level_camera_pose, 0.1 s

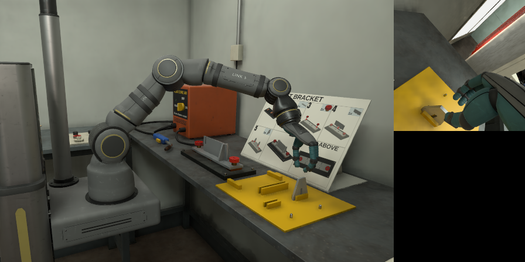R 285 242 718, -2 100 0, 47 1 -88, 24, tips 13 21 105, 18 57 105, 3 57 105. Base. Camera 336, 0 21 98, 100 -1 0
R571561429498600500547501412024t500500500i500500500m500500500 B500500500

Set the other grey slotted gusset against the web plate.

R572561428499600500547501412024i501500500
